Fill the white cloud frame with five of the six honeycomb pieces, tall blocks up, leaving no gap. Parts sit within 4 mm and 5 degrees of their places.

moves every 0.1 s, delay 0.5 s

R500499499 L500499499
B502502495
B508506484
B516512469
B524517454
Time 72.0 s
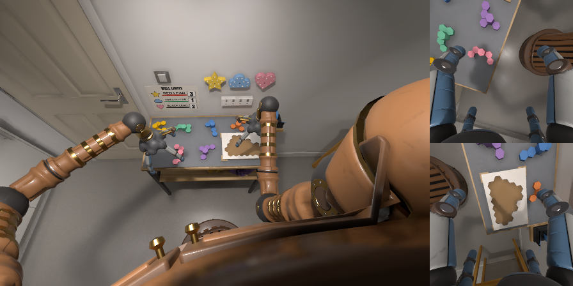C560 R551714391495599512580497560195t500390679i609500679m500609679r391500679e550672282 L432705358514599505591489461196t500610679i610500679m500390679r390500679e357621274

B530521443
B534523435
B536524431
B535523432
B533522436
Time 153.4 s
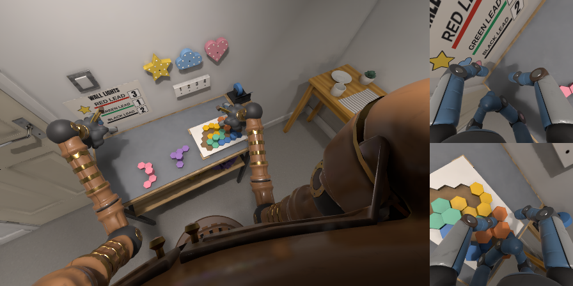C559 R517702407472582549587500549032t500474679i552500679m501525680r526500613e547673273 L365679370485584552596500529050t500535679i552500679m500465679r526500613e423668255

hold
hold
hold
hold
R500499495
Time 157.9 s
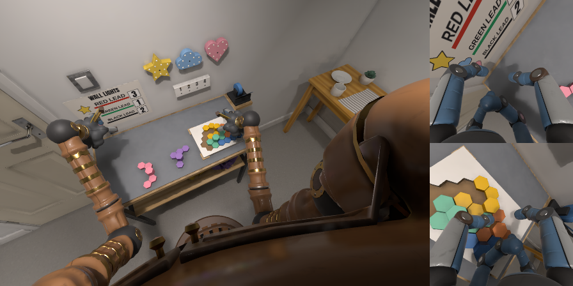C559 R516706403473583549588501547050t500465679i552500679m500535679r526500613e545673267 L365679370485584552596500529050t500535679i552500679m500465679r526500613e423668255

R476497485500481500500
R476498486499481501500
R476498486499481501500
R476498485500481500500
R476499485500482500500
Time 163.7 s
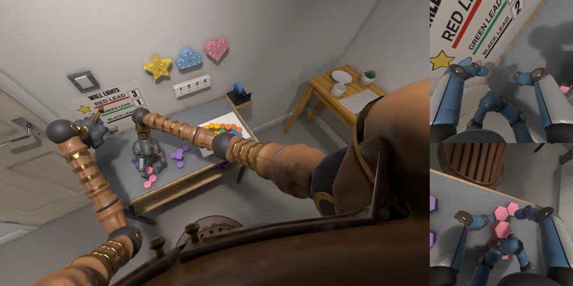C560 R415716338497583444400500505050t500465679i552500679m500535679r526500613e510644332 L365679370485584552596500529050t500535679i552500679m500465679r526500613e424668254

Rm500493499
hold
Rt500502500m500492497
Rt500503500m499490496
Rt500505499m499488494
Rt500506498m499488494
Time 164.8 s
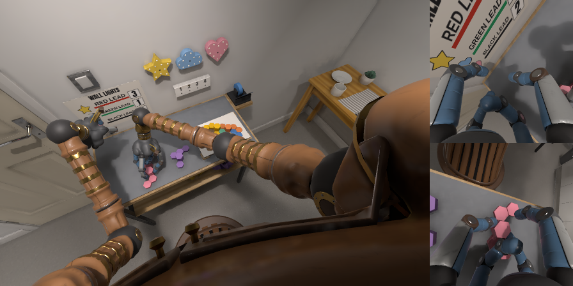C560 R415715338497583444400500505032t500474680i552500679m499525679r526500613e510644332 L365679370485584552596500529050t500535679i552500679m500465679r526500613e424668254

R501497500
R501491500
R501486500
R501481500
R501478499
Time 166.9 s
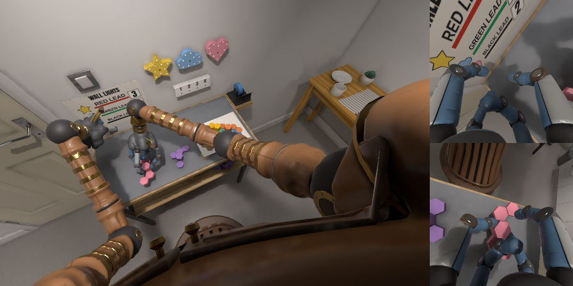C560 R415702339497583444400500506032t500474679i552500679m500525679r526500613e512643334 L365679370485584552596500529050t500535679i552500679m500465679r526500613e424668254

R516499508500518500500
R515499508500519501500
R515500507499519501500e522515482
R516500506499518500500
R516499507500518500500
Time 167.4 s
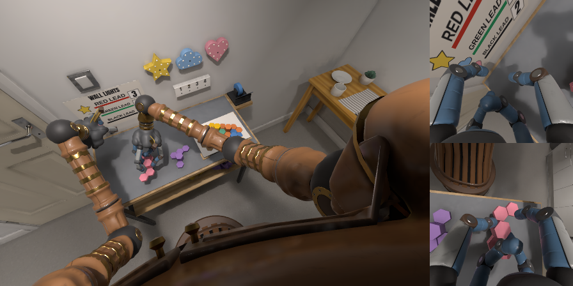C560 R419698341485583446404500527032t500474679i552500679m500525679r526500613e521650330 L365679370485584552596500529050t500535679i552500679m500465679r526500613e424668254

R515499507500518500500
R515499507500519500500
R515499507500519500500
R514500506500518500500
R514500506501518499500
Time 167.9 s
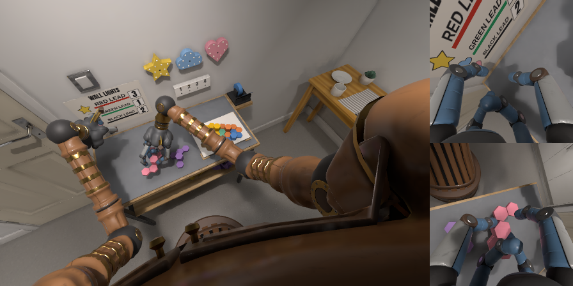C560 R426698346467583455419499559032t500474679i552500679m500525679r526500613e533660319 L365679370485584552596500529050t500535679i552500679m500465679r526500613e424668254

R514501507501518499500
R513500506500518500500
R513500506500519500500
R513500505501519500500
R512499505501519500500
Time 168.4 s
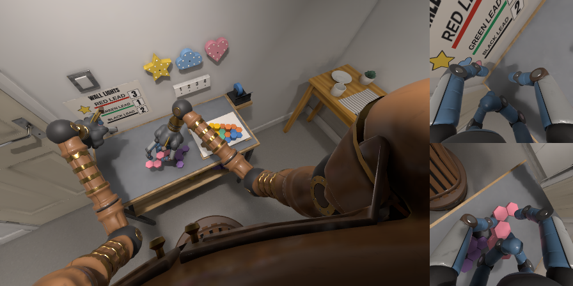C560 R433697351453582469445500584032t500474679i552500679m500525679r526500613e540667304 L365679370485584552596500529050t500535679i552500679m500465679r526500613e424668254

R512499506500519500500
R513499506500518500500
R514499506501518500500
R513499506501519500500
R512499506501519500500
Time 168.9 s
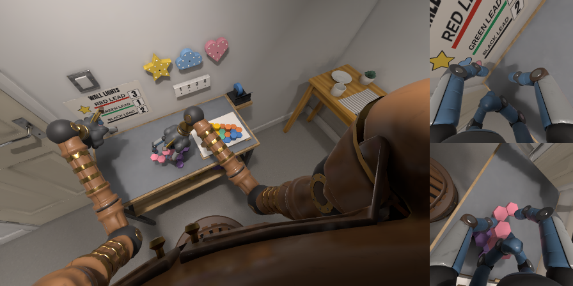C560 R439698355445583488478499598032t500474679i552500679m500525679r526500613e543671288 L365679370485584552596500529050t500535679i552500679m500465679r526500613e424668254

R512499506500519500500
R512499506500519500500
R512498506501519500500
R512499505501518499500
R511499505501518499500
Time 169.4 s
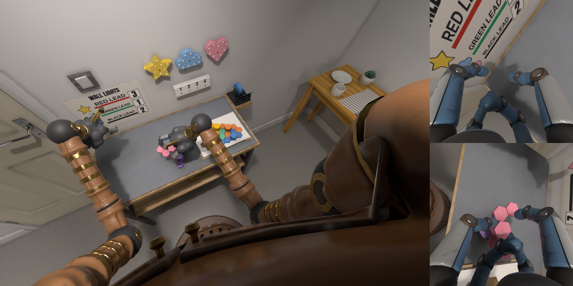C559 R446698360444583508514499599032t500474679i552500679m500525679r526500613e544673275 L365679370485584552596500529050t500535679i552500679m500465679r526500613e424668255

R511500506501519500500
R512499507501519500500
R512499506500519500500
R511499506500519500500
R511499506501519500500
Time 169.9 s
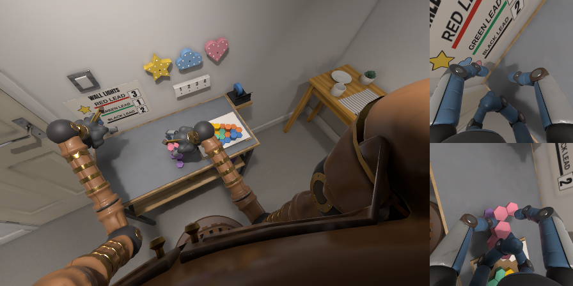C559 R453697365451583527548499588032t500474679i552500679m500525679r526500613e544673265 L365679370485584552596500529050t500535679i552500679m500465679r526500613e424668255

R512500507501519499500
R512500507500518499500
R512500507500518500500
R511499508501519500500
R510499507501519500500
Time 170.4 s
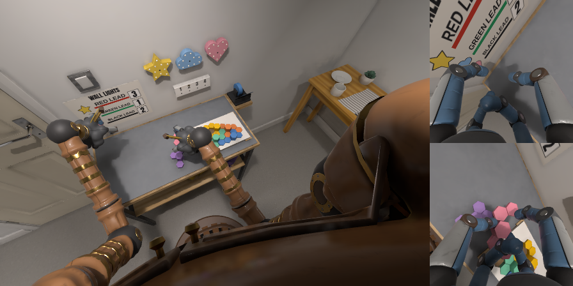C559 R459697369464583543576500565032t500474679i552500679m500525679r526500613e544673260 L365679370485584552596500529050t500535679i552500679m500465679r526500613e424668255

R511499507500519499500
R511499508500518499500
R511499509500518500500
R511500508500519500500
R511499509500519500500
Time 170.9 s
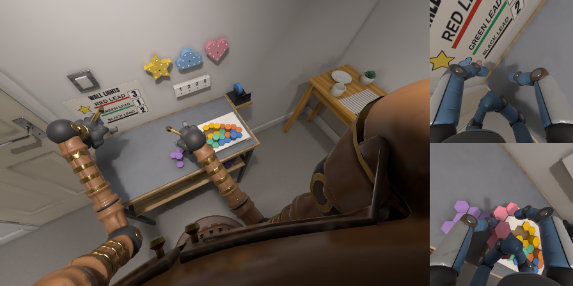C559 R466698374481583553594499535032t500474679i552500679m500525679r526500613e543673262 L365679370485584552596500529050t500535679i552500679m500465679r526500613e424668255

R511500509500519500500
R511501508500518499500
R511502508500518499500
R511504509500519500500
R511508509500518500500e499495531
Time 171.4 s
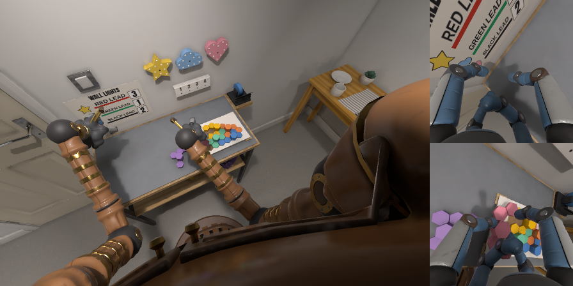C559 R472698379502583556600499499032t500474679i552500679m500525679r526500613e543673271 L365679370485584552596500529050t500535679i552500679m500465679r526500613e424668255

R510513508500517500500e499495528
R509519506499513500500
R505521502499507500500
R503514500
R501506499
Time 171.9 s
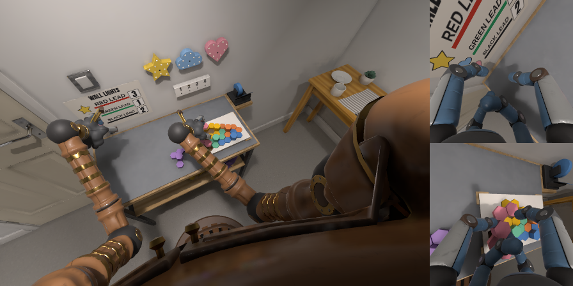C559 R479699384522582552593498464032t500474679i552500679m500525679r526500613e541672285 L365679370485584552596500529050t500535679i552500679m500465679r526500613e424668255

R501502499
hold
R500499499
hold
hold
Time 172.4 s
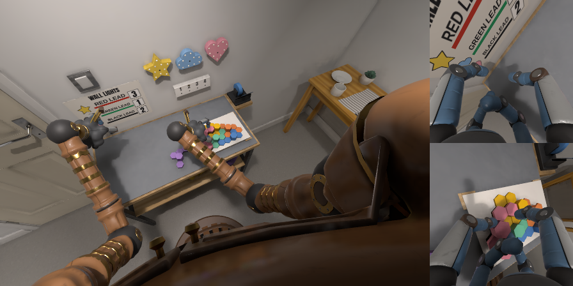C560 R482708387532583546584498446032t500474679i552500679m500525679r526500613e541670291 L365679370485584552596500529050t500535679i552500679m500465679r526500613e424668254

hold
R502499500501501500500
R503499501502501500500
R503500500
hold
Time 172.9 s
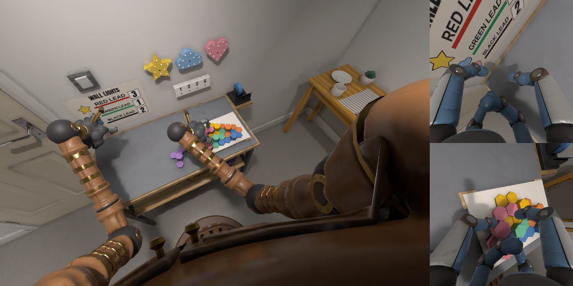C559 R482709387532583546584498446032t500474679i552500679m500525679r526500613e541670291 L365679370485584552596500529050t500535679i552500679m500465679r526500613e424668254

R501500499
hold
hold
hold
R500501499500501499500
R500503499500501498500
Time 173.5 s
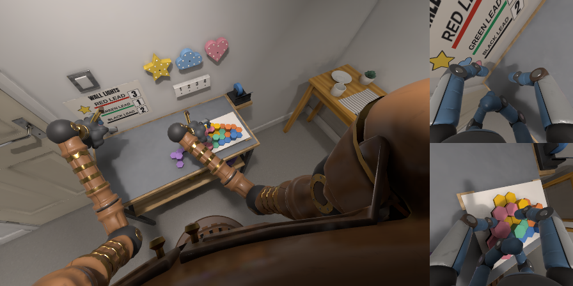C559 R483709387532582548584499446032t500474679i552500679m500525679r526500613e541671290 L365679370485584552596500529050t500535679i552500679m500465679r526500613e424668254

R500504500
R500505500
R501505499
R501504498
R501504499
R501504500
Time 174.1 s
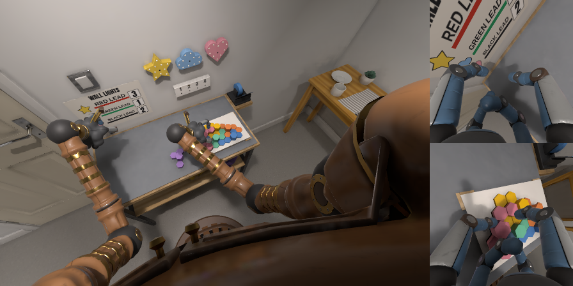C559 R483710387534581547583497445032t500474679i552500679m500525679r526500613e541670291 L365679370485584552596500529050t500535679i552500679m500465679r526500613e424668254

R501504499
R501503499
hold
R501501499
hold
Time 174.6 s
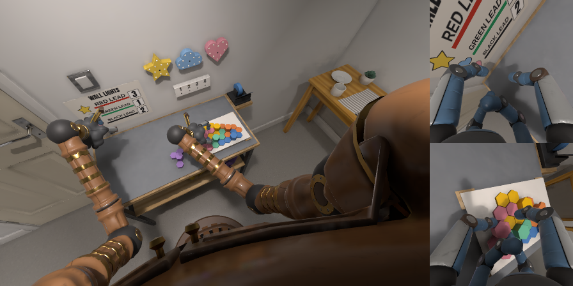C559 R483713387534581547583497445032t500474679i552500679m500525679r526500613e541671291 L365679370485584552596500529050t500535679i552500679m500465679r526500613e424668254

hold
Rt500491500m500506500
Rt500491498
Rt500491498m500506500
Rt500494500m500507500
Rt500498502
Rt500500502m500503500
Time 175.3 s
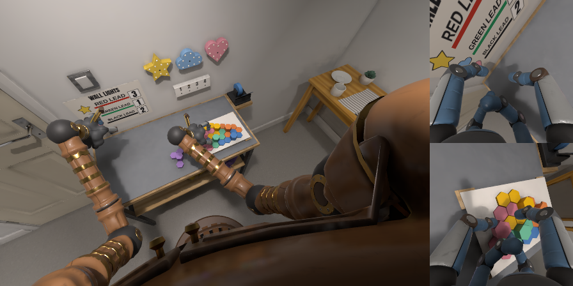C559 R483715387534581547583497445032t500475678i552500679m500526679r526500613e541671290 L365679370485584552596500529050t500535679i552500679m500465679r526500613e424668255

hold
hold
hold
R501494499
R500486499
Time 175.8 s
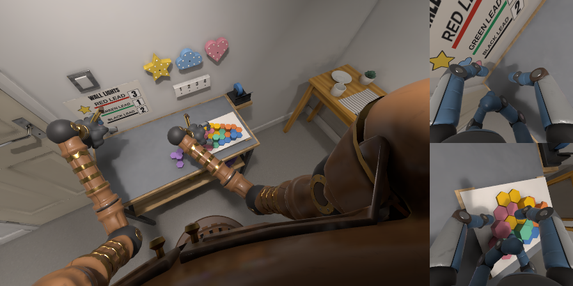C559 R483715387534581547583497445051t500464678i552500679m500534679r526500613e541671290 L365679370485584552596500529050t500535679i552500679m500465679r526500613e424668254

R498477497500498500500
R495469494500495501500
R489466487499490501500
R483466481499486501500
R480471478499484501500
R479476478499483501500
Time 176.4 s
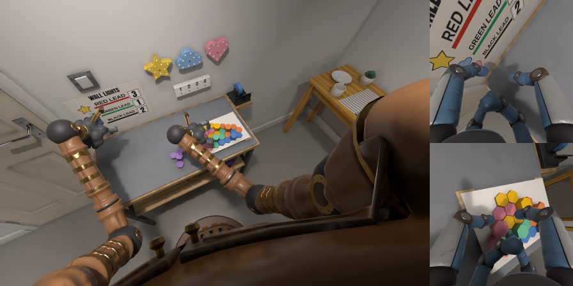C559 R482711387534581547584497445050t500465678i552500679m500535679r526500613e541671290 L365679370485584552596500529050t500535679i552500679m500465679r526500613e424668254

R479479479499483501500
R480481480499484501500
R482483482499486501500
R484485484500488500500
R489490488500491500500
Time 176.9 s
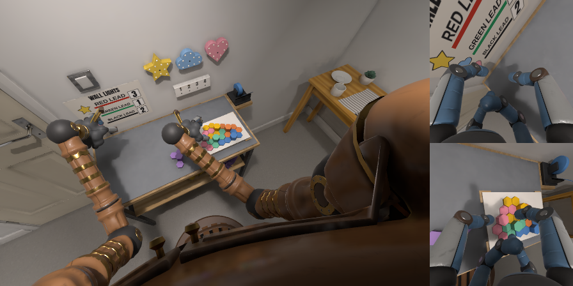C559 R474694379520583552594499466050t500465678i552500679m500535679r526500613e541671287 L365679370485584552596500529050t500535679i552500679m500465679r526500613e424668255

R494494492499494501500
R498497496
R500498499500499500500
R501499500
hold
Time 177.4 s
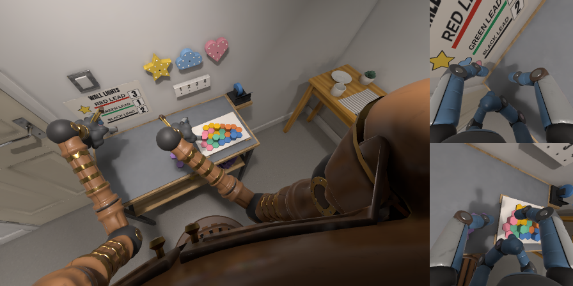C559 R463685369505584555600499493050t500465678i552500679m500535679r526500613e540672283 L365679370485584552596500529050t500535679i552500679m500465679r526500613e424668255

hold
hold
hold
hold
hold
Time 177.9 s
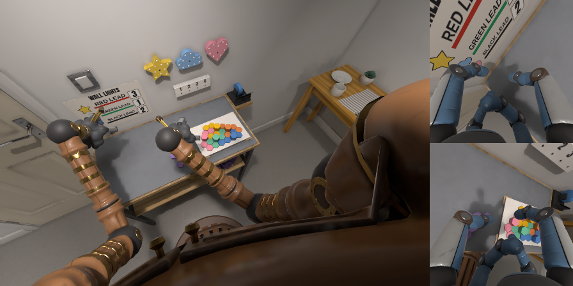C559 R461684368502584554600499497050t500465678i552500679m500535679r526500613e540672282 L365679370485584552596500529050t500535679i552500679m500465679r526500613e424668255

hold
hold
hold
hold
hold
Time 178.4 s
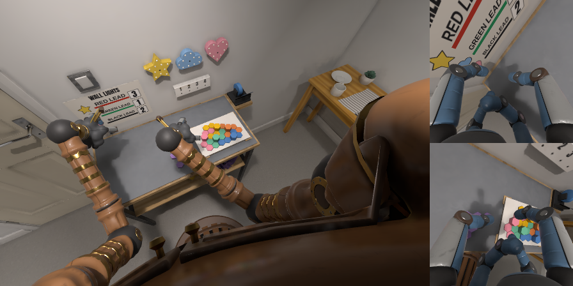C559 R461684368502584554600500497050t500465678i552500679m500535679r526500613e540672282 L365679370485584552596500529050t500535679i552500679m500465679r526500613e424668255

done
